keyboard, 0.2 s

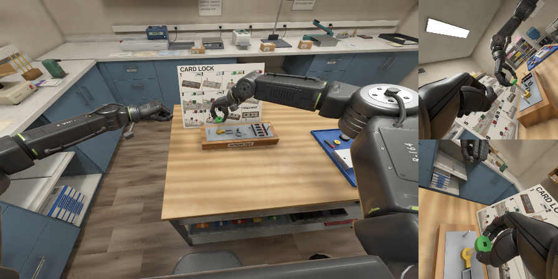R 43 406 486, -1 100 0, -81 -1 59, 28, tips 13 18 104, 20 59 105, 5 58 106, -9 36 47, -18 35 43. L -153 372 451, 59 73 34, -67 68 -30, 0, tips 29 -54 85, 17 -35 54, 4 -34 54, -8 -32 49, -19 -32 46. Base. Head -5 48. Camera 543, 0 75 67, 100 0 0

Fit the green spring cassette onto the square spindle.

R> d1 f3 x14
